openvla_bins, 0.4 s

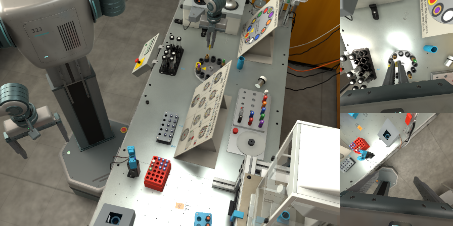R -408 108 1070, 0 55 83, -90 37 -24, 128. L 209 -355 1692, 0 56 83, 96 22 -15, 10. Base. Camera 2254, 0 -56 -83

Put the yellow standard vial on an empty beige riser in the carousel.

128 128 128 128 128 128 255 128 132 135 128 128 128 0 128 128 128
